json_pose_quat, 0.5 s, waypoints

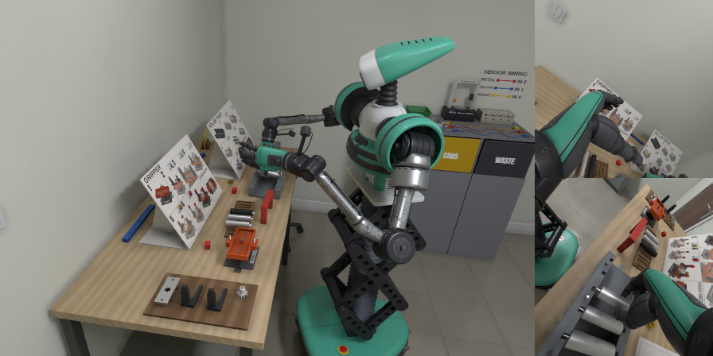R 363 -331 919, 0 -20 -98, 36 91 -19, 11, tips 15 28 124, 15 63 124, 7 45 63, -10 43 56, -22 41 51. L 460 78 1226, 9 -99 -10, -100 -9 -2, 96, tips 15 12 123, 21 -106 124, 4 -106 125, -13 -107 122, -28 -104 102. Base. Camera 629 1160 1686, -16 -87 -47, -99 16 3
{"right": {"position": [0.363, -0.331, 0.919], "rotation": [0.017, 0.181, 0.978, -0.102], "gripper": 0.011, "thumb": [0.015, 0.028, 0.124], "index": [0.015, 0.063, 0.124], "middle": [0.007, 0.045, 0.063], "ring": [-0.010, 0.043, 0.056], "little": [-0.022, 0.041, 0.051]}, "left": {"position": [0.460, 0.078, 1.226], "rotation": [0.446, 0.542, -0.508, 0.499], "gripper": 0.096, "thumb": [0.015, 0.012, 0.123], "index": [0.021, -0.106, 0.124], "middle": [0.004, -0.106, 0.125], "ring": [-0.013, -0.107, 0.122], "little": [-0.028, -0.104, 0.102]}, "base": [0.000, 0.000, 0.000]}

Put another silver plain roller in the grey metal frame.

{"right": {"position": [0.360, -0.329, 0.903], "rotation": [0.018, 0.181, 0.978, -0.103], "gripper": 0.000, "thumb": [0.016, 0.044, 0.119], "index": [0.017, 0.049, 0.120], "middle": [0.007, 0.044, 0.063], "ring": [-0.010, 0.042, 0.056], "little": [-0.021, 0.041, 0.051]}, "left": {"position": [0.461, 0.078, 1.226], "rotation": [0.445, 0.542, -0.508, 0.500]}}
